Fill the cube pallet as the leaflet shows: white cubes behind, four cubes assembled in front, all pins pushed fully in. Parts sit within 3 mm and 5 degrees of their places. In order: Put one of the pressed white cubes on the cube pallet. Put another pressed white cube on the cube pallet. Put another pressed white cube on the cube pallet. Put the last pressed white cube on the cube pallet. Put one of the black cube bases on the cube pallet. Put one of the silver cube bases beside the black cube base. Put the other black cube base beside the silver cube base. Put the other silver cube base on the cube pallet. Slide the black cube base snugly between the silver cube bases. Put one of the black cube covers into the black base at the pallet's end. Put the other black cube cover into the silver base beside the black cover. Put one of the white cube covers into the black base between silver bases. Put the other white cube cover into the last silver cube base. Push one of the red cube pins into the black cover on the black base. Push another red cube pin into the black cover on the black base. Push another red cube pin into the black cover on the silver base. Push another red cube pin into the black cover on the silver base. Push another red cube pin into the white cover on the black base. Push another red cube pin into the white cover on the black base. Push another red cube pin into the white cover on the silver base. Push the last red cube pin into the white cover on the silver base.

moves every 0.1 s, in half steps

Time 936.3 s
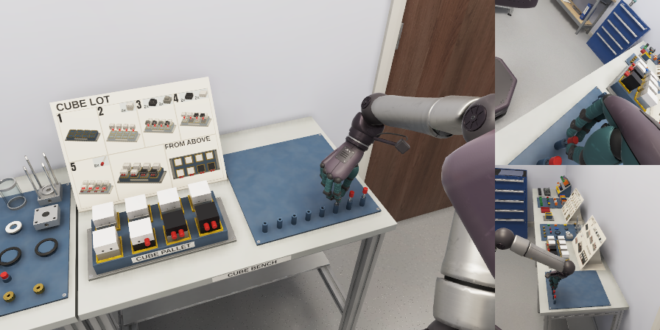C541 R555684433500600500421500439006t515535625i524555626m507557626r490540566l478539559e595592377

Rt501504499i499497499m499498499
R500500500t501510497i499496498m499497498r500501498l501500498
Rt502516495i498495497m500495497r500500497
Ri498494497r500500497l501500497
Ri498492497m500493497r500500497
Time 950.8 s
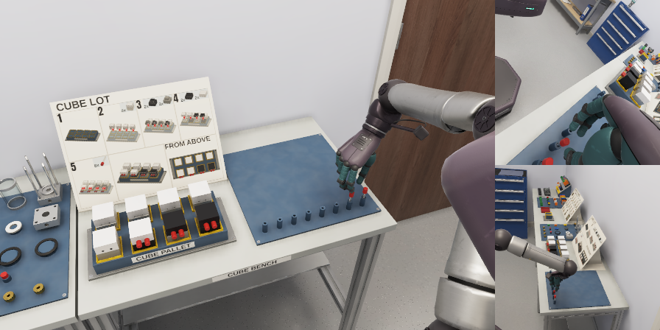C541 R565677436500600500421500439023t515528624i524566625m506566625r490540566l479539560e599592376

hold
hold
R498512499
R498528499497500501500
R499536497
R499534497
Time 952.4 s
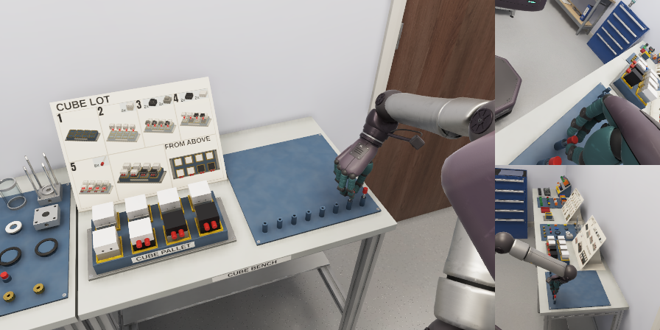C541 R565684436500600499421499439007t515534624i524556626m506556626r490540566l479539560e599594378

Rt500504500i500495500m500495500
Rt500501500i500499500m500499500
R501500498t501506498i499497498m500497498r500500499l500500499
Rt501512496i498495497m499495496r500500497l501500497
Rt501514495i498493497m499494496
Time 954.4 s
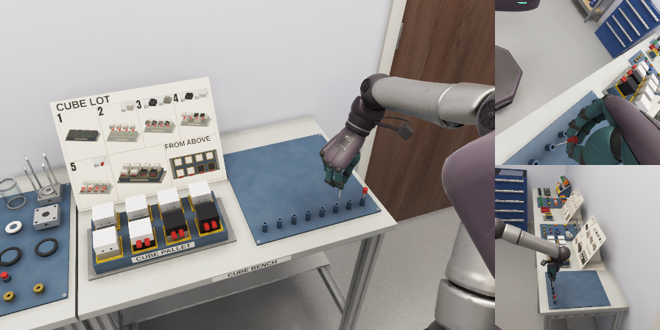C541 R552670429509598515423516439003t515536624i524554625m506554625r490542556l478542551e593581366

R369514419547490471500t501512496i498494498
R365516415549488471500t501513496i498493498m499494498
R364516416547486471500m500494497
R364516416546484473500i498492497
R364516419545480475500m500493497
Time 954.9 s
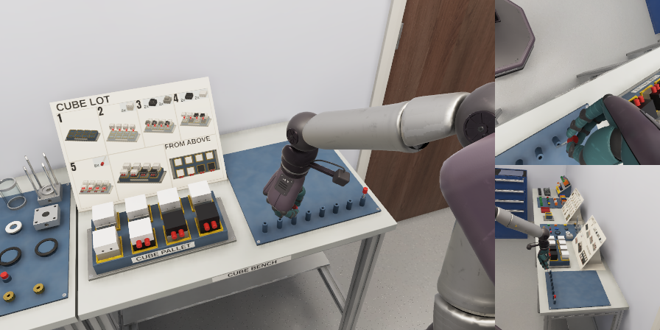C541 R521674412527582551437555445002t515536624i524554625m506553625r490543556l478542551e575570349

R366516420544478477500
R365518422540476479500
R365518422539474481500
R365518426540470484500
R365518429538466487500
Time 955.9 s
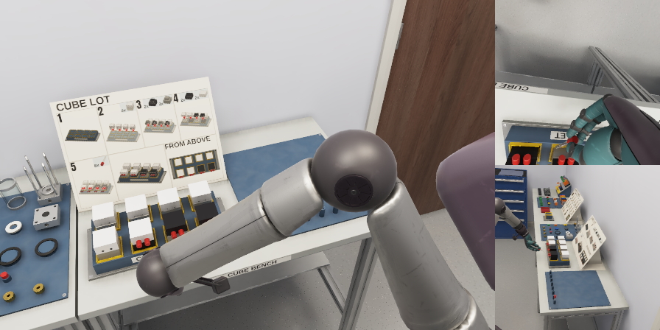C541 R458681382502531595474592471002t515536624i524554625m506553625r490543556l478542551e531581341

R368518440536458505500
R371520444537458508500
R377520445536460509500
R399516455529466510500e439552465
R426510469521476508500
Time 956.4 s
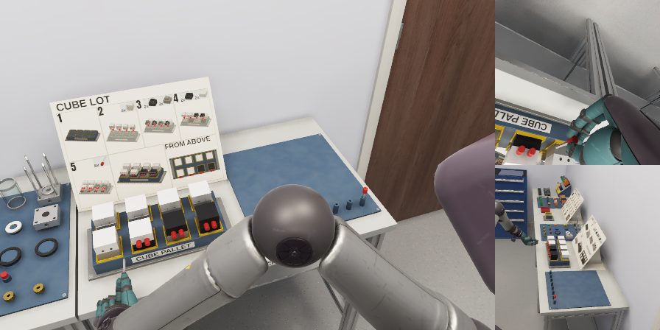C541 R431684371474506596475596487002t515536624i524554625m506553625r490543556l478542551e513593331

R461504484513486505500
hold
hold
hold
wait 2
R503498502t500513495
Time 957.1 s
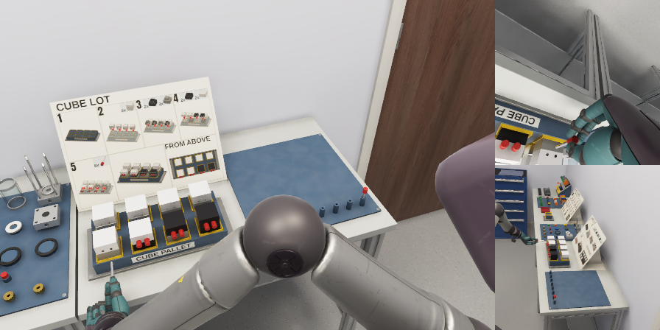C541 R425684369468500595474596491002t515536624i524554625m506553625r490543556l478542551e510596329

R505498503
hold
hold
hold
R501490510498498499500
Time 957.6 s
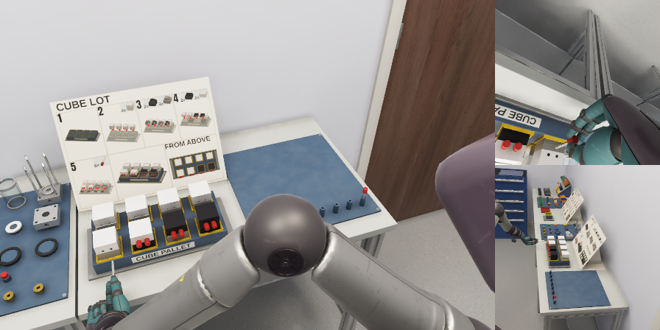C541 R426684370468500595474596491002t515536624i524554625m506553625r490543556l478542551e510596329

R500486521498494499500
R500484528498494499500
R498488527498496499500
R497492521498498499500
R497496517
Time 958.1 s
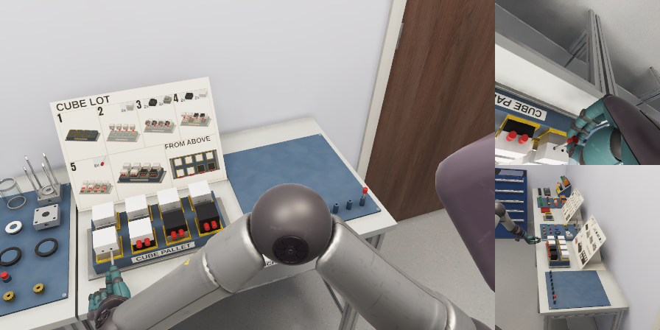C541 R424682375465502594475596489002t515536624i524554625m506553625r490543556l478542551e512594332

R499498513
R500498512
R498498511
R498498511
R499498506
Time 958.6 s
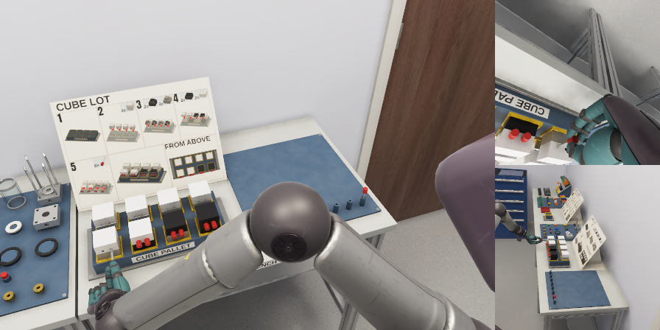C541 R424682378465502594475596488002t515536624i524554625m506553625r490543556l478542551e512594333

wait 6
R502498497
hold
hold
hold
R498498515
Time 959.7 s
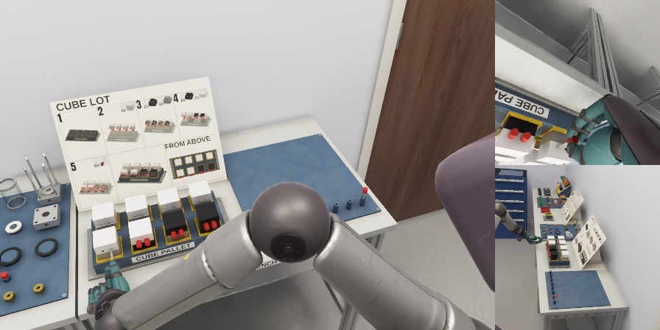C541 R424682378465502594475596488002t515536624i524554625m506553625r490543556l478542551e512595333

R493498528
R490498541
R489498542
R491498536
R492498526t500509497i499495498m500495497
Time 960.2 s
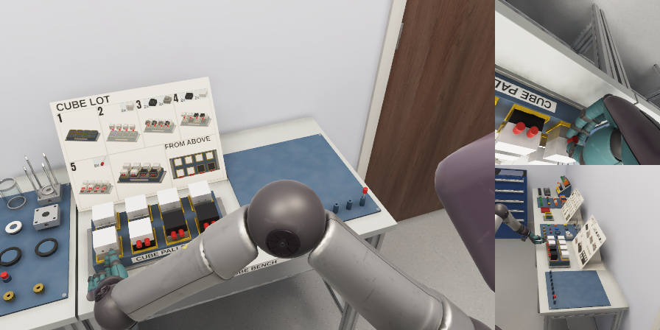C541 R421682386465502594475596488002t515536624i524554625m506553625r490543556l478542551e511597337

R498498515t500503499i500498499m500498499
R500496507t500499500i500501500m500501500
Rt500497500i500503500m500503500
Rt500496500i500505500m500505500
Rt500494500i500509500m500510500r500499502l500499504
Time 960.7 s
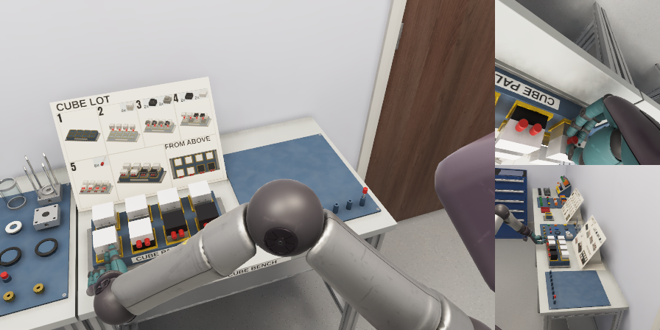C541 R420682388465502594475596488008t515533624i524556625m506555625r490543556l478542551e511597338

Rt500497500i500507500m500508500r500498506l500499503
Rt500500501i500503500m500504500r500499504l501498505
Rl500500503
Rt500501500r500500502l500501503
Rl500500503
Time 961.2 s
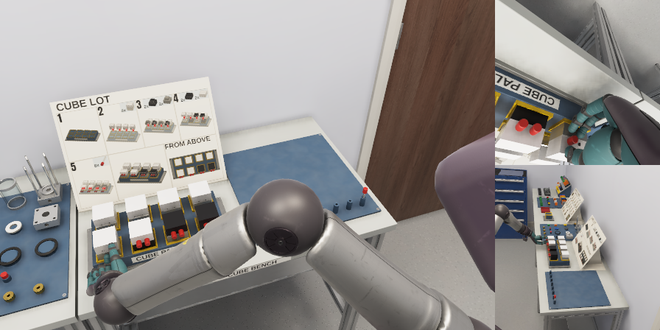C541 R420682388465502594475596488018t515530625i524563625m506563625r490541561l478540556e511597338

Rr500500502l500500502
Rr500500502l501500501
Rr500500502l501499501
R503498495r500500502
R510498478
R518498462r500499501
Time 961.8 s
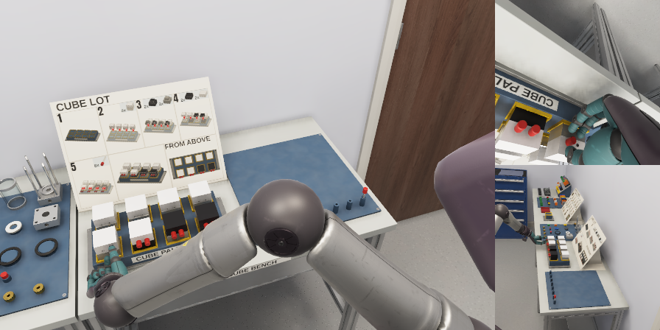C541 R421682386465502594475596488018t515531624i524563625m506563625r490541565l479539559e511597337

R535496463496502500500r500499501
R553496480490506497500t500499500
R578492506482512494500
R599490525475516490500i500501500
R619486539471520490500e577448542
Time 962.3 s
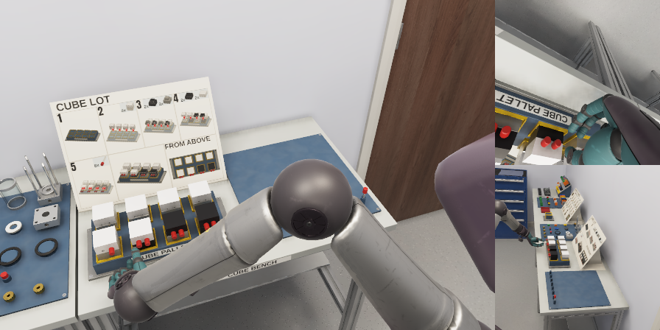C541 R437681385472515595478595479019t515530624i524563625m506563625r490540566l479539559e519589337

R631484546468522488500m500501500
R636484549467524490500
R639486548466526492500
R639486548465528493500
R638486550466530494500t500499500
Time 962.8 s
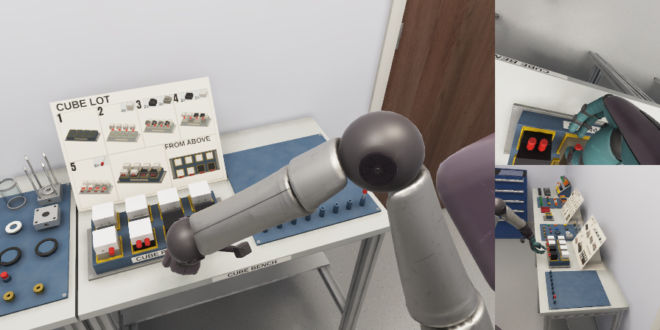C541 R468679396492541591478588459019t515530624i524564625m506564625r490540566l479539559e540578346

R638486552465530496500
R638488552466530499500i500501500
R639486555464530502500
R639486555463530504500
R638486557463530508500
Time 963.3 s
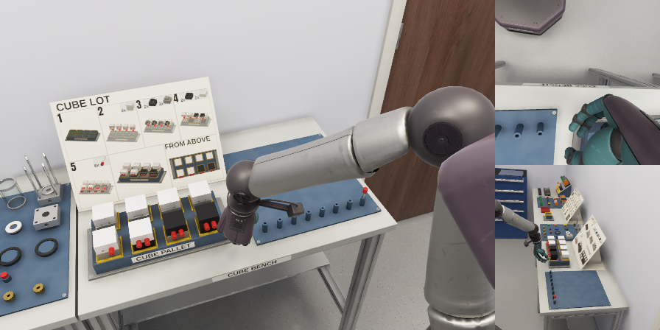C541 R500678407511564576466574442021t515529624i524565625m506564625r490540566l479539559e560572349

R637488559462530510500m500501500
R639488560462528513500
R638488561461528515500t500499500
R640488562459528518500
R640488562458528520500i500501500
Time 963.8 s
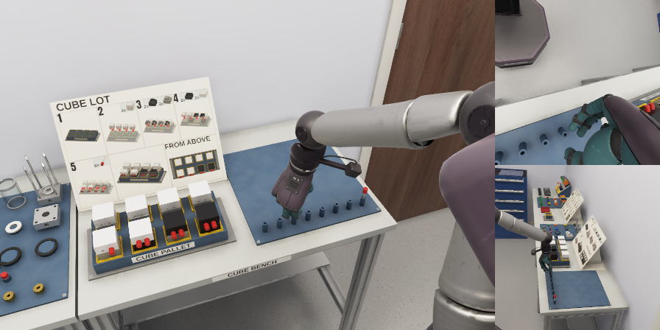C541 R531676420517585549445549433022t514528624i524565625m506565625r490540566l479539559e579572354

R640488562457528522500
R640488562456526521500m500501500
R641490563455526522500
R640492562455524522500
R626494554460520521500
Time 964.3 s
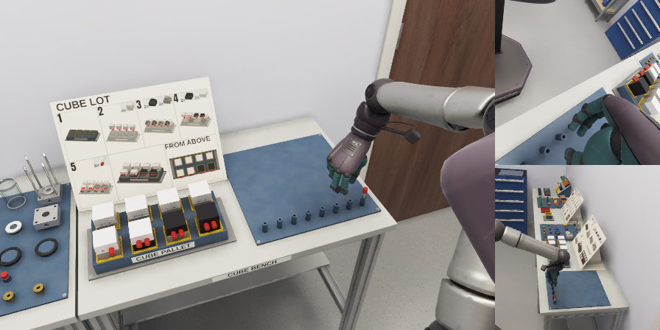C541 R562674433506599514426514435023t514528624i524566625m506566625r490540566l479539559e596583367

R604498544468516516500
R571510529478510510500
R541522517485506505500
R517520507
hold
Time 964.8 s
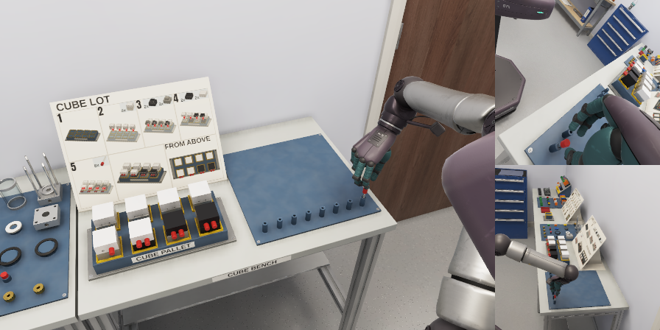C541 R575677439499600499421499439023t514528624i524566625m506566625r490540566l479539559e604595377

R501502498
hold
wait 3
R497500498
hold
hold
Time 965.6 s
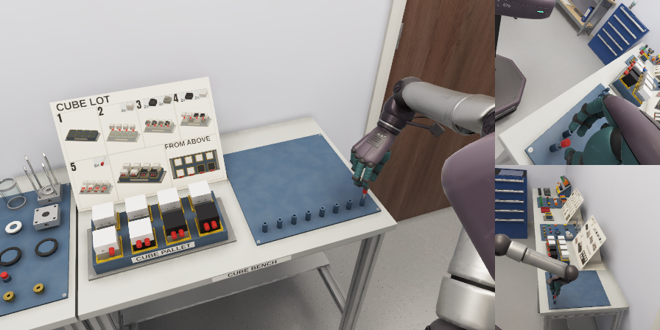C541 R575677439500600500421500439023t514528624i524566625m506566625r490540566l479539559e604595377

hold
R498512499
R497526501
R497536501
R498532499
R499520497
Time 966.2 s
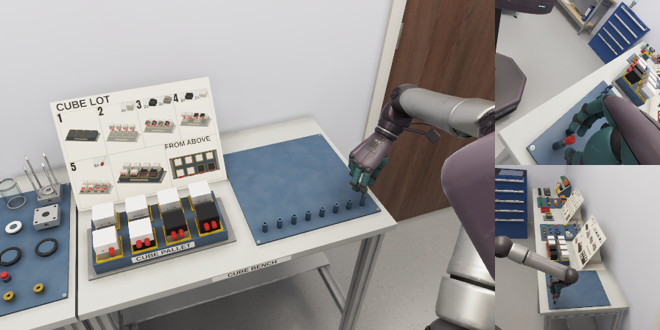C541 R574683439500600499421499439023t514528624i524566625m506566625r490540566l479539559e604597379

R499508497503500499500
hold
Rt501505500i500495500m500495500
hold
Ri500495500m500495500
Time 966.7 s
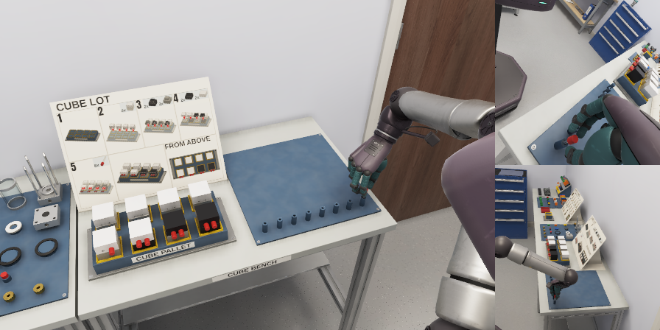C541 R574684439500600500421500439018t515530624i524563625m506564626r490540566l479539559e604597379

Rt500504500i500495500m500494500
Ri500495500m500495500
Rt500504500i500495500m500494500
Rt500504500i499495500m500494500
Rt500499500i499497500m500494500
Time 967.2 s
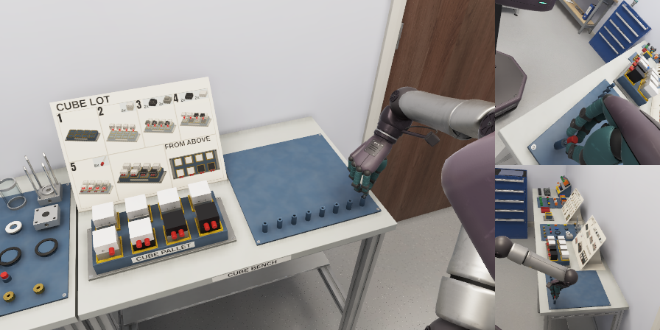C541 R574684439500600500421500439005t515535625i524556626m506555626r490540566l479539559e604597379

Rt500505498i499497498m500498498
Rt501512496i499496498m500497497r500500497l500500498
Rl501500497
Rt501510497r500500497
Ri499495498m499495497r500500497l501501497
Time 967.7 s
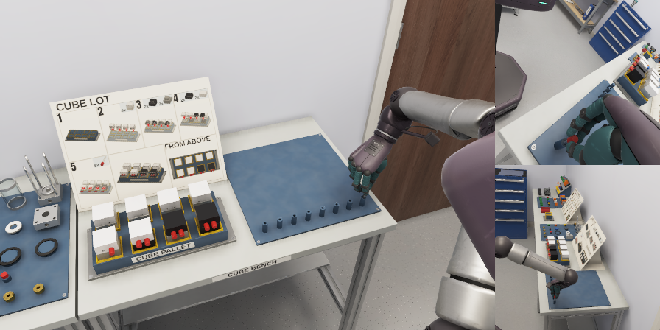C541 R574684439500600500421500439004t515537624i524556626m507555625r490540563l479539557e604597379

Ri499494498r500500497
Rr500500497l500500498
Rt501510497m500496498r500501497l500500498
R498494499l500500498
R500474500i498494498r500501498l500501498
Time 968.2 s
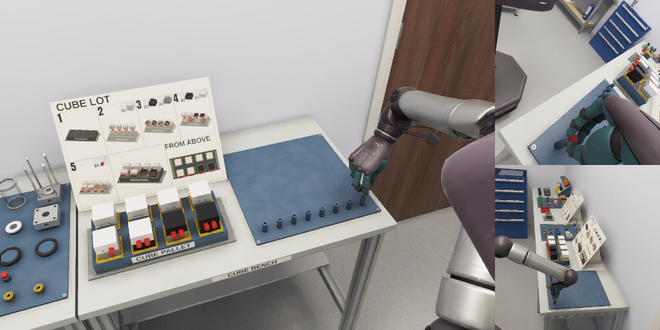C541 R574684439500600500421500439003t515537624i524555625m506554625r490541558l479540553e604597379

R499448497t501510497r500501498
R496428495t501511496l500501499
R485424489501500498500r499501499l500501499
R466444476510496494500i498493497r499501499
R441472459520492489500
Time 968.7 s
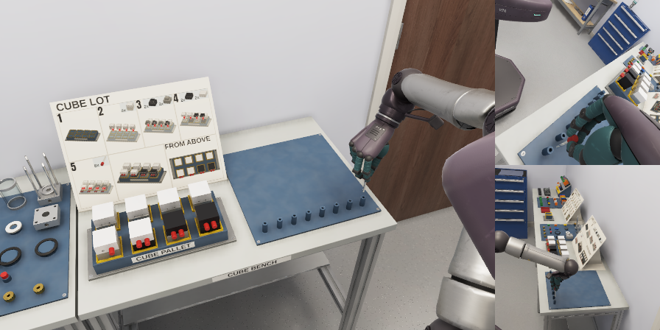C541 R572670438501600503421502438003t515537624i524556626m506554625r490542556l478542551e602591374

R410494441531486483500m500495498r500501499
R387506428538482478500t500512496i498492497
R376512419544478477500
R372514414546476476500
R371514411545474478500
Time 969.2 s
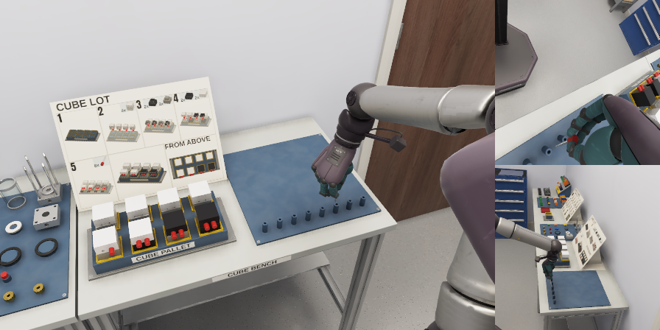C541 R550671425514595529432530433003t515537624i524556625m506554625r490543556l478542551e588574356

R370514413543474478500
R372516414542474480500
R372516417542472483500
R371516419540472486500
R370516420539472488500
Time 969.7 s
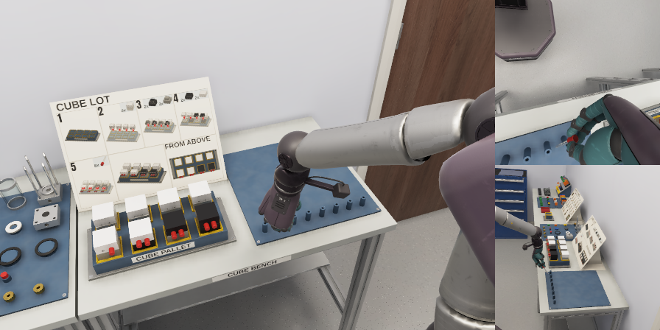C541 R518675406518574565456565438002t515537624i524556625m506554625r490543556l478542551e573568344

R370516425537472492500
R368518428536470493500
R367516435535470495500
R365516438534472497500
R366516441535472499500
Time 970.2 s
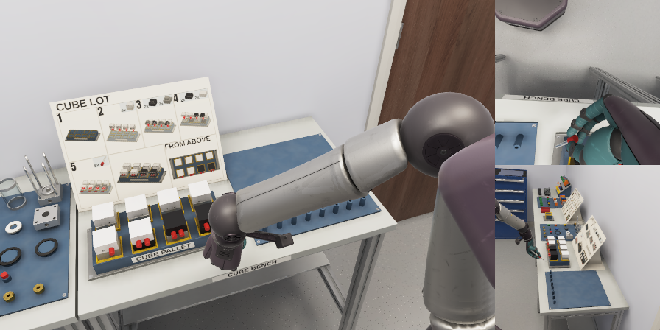C541 R487678391506551586473583452002t515537624i524556625m506554625r490543556l478542551e554571344

R365516442536472502500
R365518445535472504500
R364518447535472507500
R365518450534474508500e395554478
R364516451535474511500e398560473
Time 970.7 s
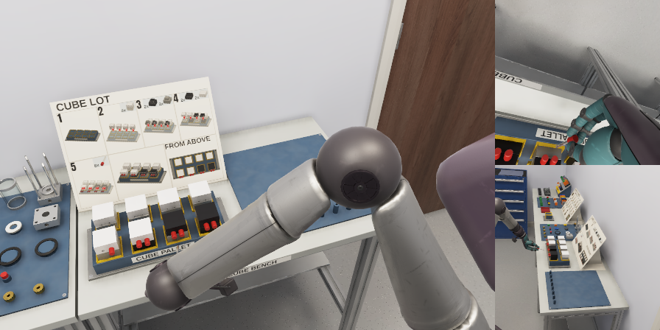C541 R454681379485526595479593471002t515537624i524556625m506554625r490543556l478542551e530581341

R368516453535476511500e402566469
R375516456532478512500
R399514462527482509500
R427510474521488508500
R460504489513494505500
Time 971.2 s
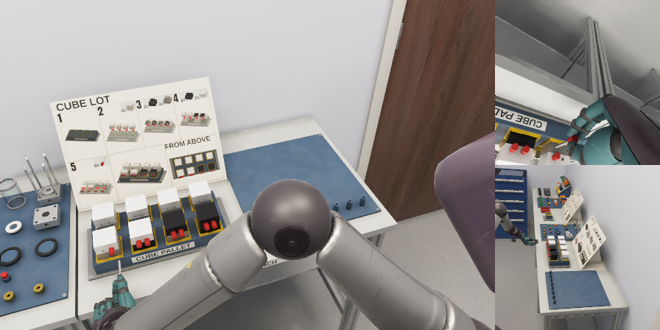C541 R427684370469503595475596489002t515537624i524556625m506554625r490543556l478542551e511595334

hold
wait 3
R503498499
hold
R504498500
hold
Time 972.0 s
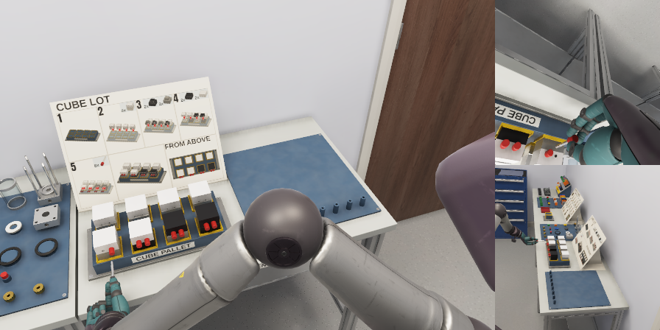C541 R425684369468500595474596491002t515537624i524556625m506554625r490543556l478542551e510597333

hold
hold
R493492505
R481486512500502500500
R476484518500504500500
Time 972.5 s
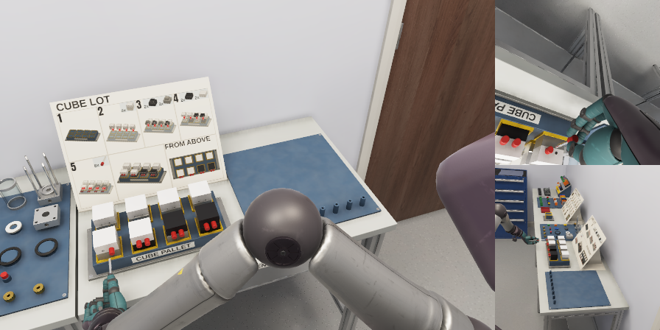C541 R423683371469500595474596492002t515537624i524556625m506554625r490543556l478542551e510597333

R477486519502504501500
R486490517
R491494516
R496496514
R497498512
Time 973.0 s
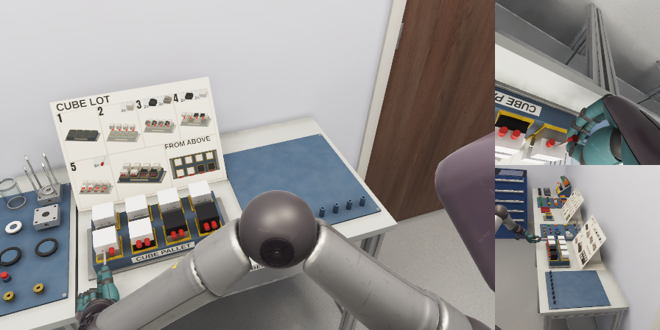C541 R420682375470499596474596493002t515537624i524556625m506554625r490543556l478542551e508599334

R497498512
R497498512
hold
hold
hold
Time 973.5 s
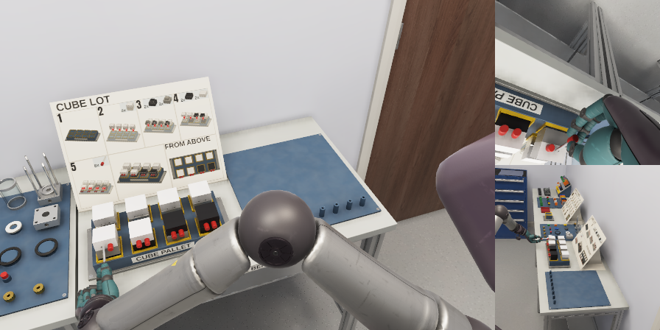C541 R419682377470499595473596493002t515538624i524556625m506554625r490543556l478542551e508600335

hold
R506498490
R510498478t499511496i499492497m499496498
R517502471
R523506472
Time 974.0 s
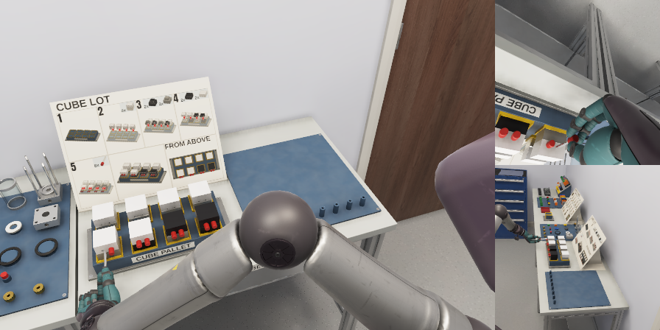C541 R421682373470499595473596493002t514538623i524555625m505554625r490543556l478542551e508599334

R529510473498502499500t500509497i498494498m500497499
R530512476t500506498i498496498
R522508483
Rt501506498i499495498
R504498498t501507498
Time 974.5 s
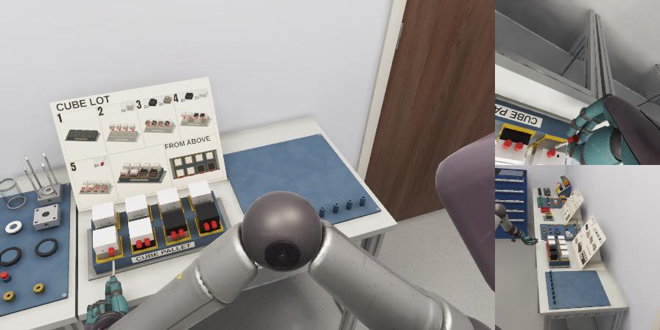C541 R425684370471500596474596492003t514537624i524555625m505555625r490543556l478542551e509597332

hold
hold
R493492505498494499500
R482486511496490500500
R477484516496488500500
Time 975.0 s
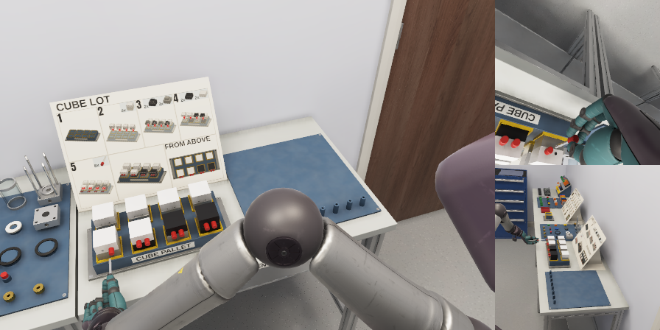C541 R424683370468501595474596490003t514537624i524555625m506555625r490543556l478542551e510597333

R477486519496490500500
R485490519498492499500
R492494518
R496498514
R497498512
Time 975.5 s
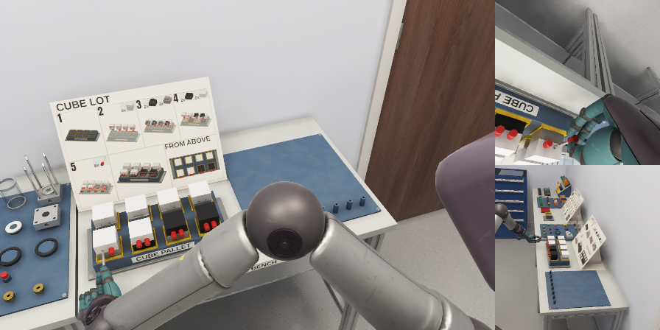C541 R420682375464503593476596487003t514537624i524555625m506555625r490543556l478542551e511597336

R497498512
R498498511
R500498507
hold
hold
hold
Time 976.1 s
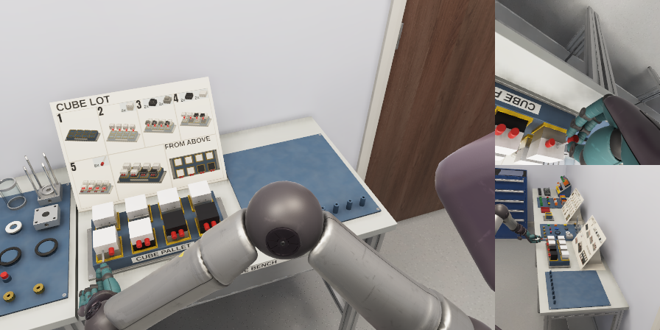C541 R419682377464503593476596487003t514537624i524555625m506555625r490543556l478542551e510597337

R498498515e498508515
R493498528
R490498541
R489496540
R491496536
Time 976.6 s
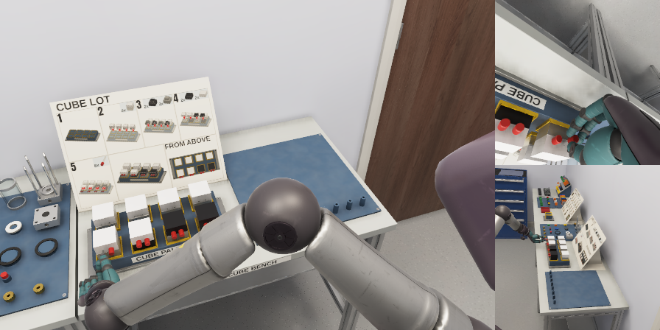C541 R417682383464503593476596488003t514537624i524555625m506555625r490543556l478542551e510599340

R494496527t501506499i499496499m500497499
R498498515t500502500i500499500m500499500
Rt500499500i500501500m500501500
R502498501t500497500i500503500m500503500
Rt500495500i500505500m500505500
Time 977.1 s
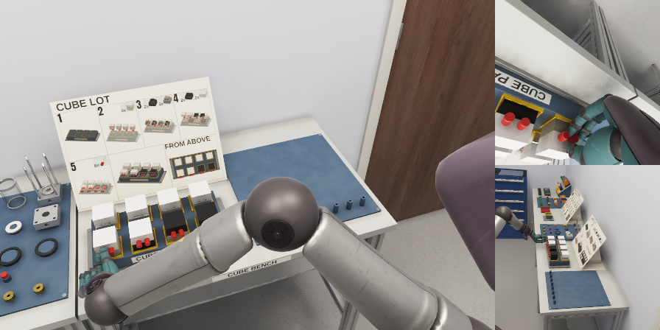C541 R416682387463503593476596487006t514536624i524557625m505556626r490543556l478542551e510600342

Rt500493500i500507500m500509500r500500503l501498502
Rt501492500i499506500m500506500r500499504l501498505
Rt501493500i499503500m501503500r500498507l501498505
Rt501498500r500499504l500499502
Rt500502501r500501503l500500502
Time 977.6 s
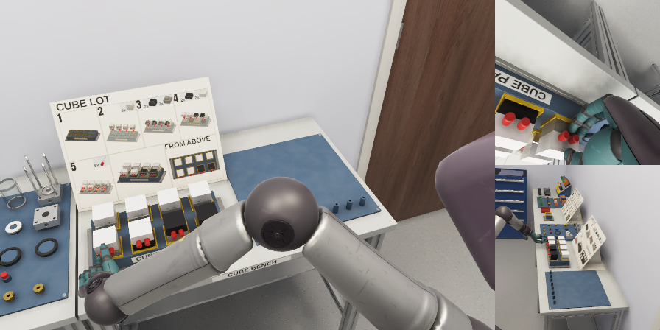C541 R416682387464503593476596487021t515527624i523563625m506564626r490541562l479539556e510600342

Rr500500502l500500502
Rr500500502
Rl500500502
Rr500499501
R502498497i500500501r500499501
R505498487r500499501
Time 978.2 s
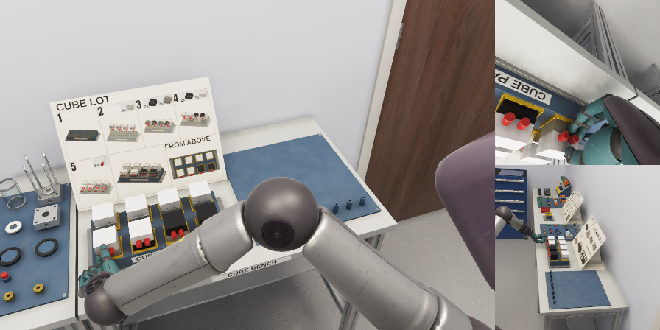C541 R416682387464503593476596487019t515530625i523563626m506564626r490540565l478539559e510600342

R510498475l501500501
R514494476500502500500
R515488481502504501500
R518482492503508502500
R518480501503510502500
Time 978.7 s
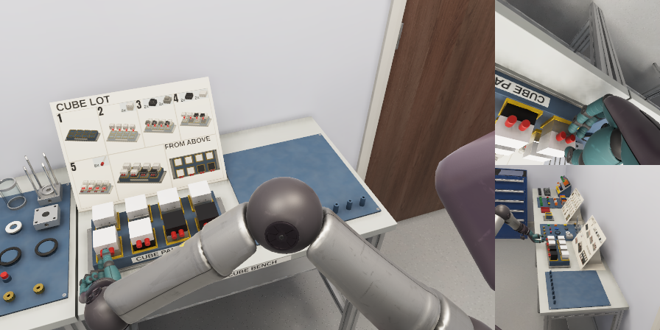C541 R419680383466502594475596489019t515530625i523563626m506564626r490540566l479539560e511598339

R512484507503508502500
R506488510502506501500
R503494506
R502496504i500500499
hold
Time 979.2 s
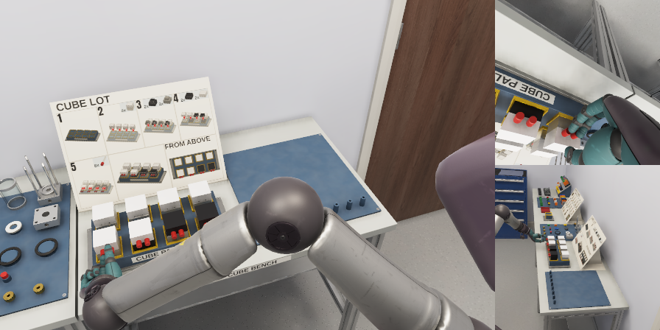C541 R420678384470501595474596491019t515530625i523563625m506563626r490540566l479539560e511597339

hold
hold
R510498478
R520496454t500495500i501506500m500506500
R533484438t500493499i500507500m500507499
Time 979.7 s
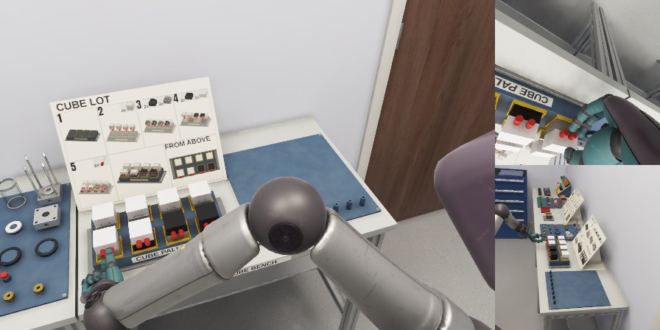C541 R422678380470501595474596491024t515527625i524566625m506567625r490540566l479539560e511596337

R547468442t500496500i500504501m500504500
R563452451t500487500i500513500m500513500
R571440458t500494500i500505500m500505500
R568442463t500485500i500515500m500515500
R555450469t500485500i500514500m500514500
